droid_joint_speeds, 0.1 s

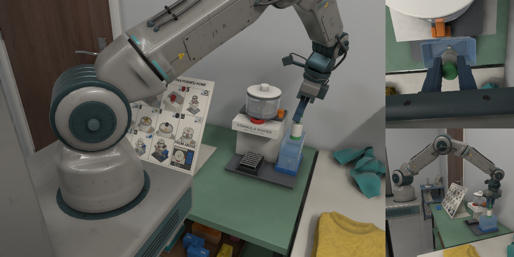R joints 44 55 26 75 -12 59 -111, 609 -255 188, 1 21 -98, 100 0 1, 20. Torso joints 614. Base. Camera -263 -343 582, 79 40 -47, 45 -89 0

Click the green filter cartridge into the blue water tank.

[-0.01, 0.14, -0.03, 0.04, -0.04, -0.18, -0.01, 0.88, 0.000, 0.000, 0.000, 0.00]
